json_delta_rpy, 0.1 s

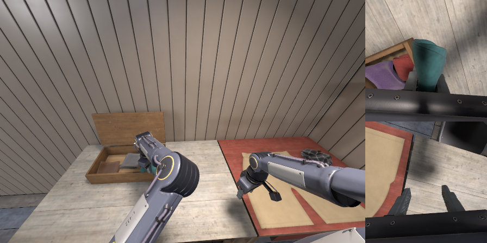R 320 -317 206, 0 0 -100, -34 94 0, 59. L 503 140 176, 0 0 -100, -88 47 0, 24. Base. Camera 61 -8 795, 83 -6 -56, -8 -100 0

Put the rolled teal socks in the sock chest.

{"left": {"position": {"x": 1.2, "y": 3.8, "z": 0.0}, "rotation": {"roll": 0.1, "pitch": 0.0, "yaw": 0.4}, "grip": 0.19}}
